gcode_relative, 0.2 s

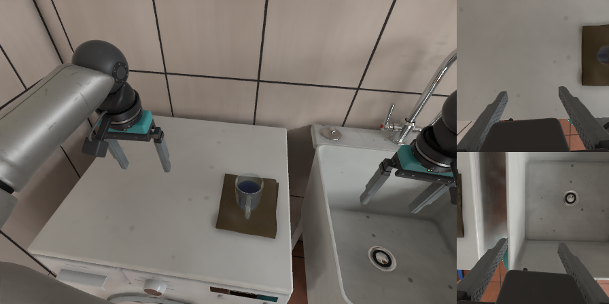R 358 -62 153, 9 0 -100, -7 -100 0, 80. L 360 433 176, 14 1 -99, 5 -100 0, 80. Camera 30 215 553, 72 10 -69, 14 -99 1

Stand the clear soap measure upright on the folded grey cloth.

T2 G91 G1 X0.4 Y-1.1 Z0.0
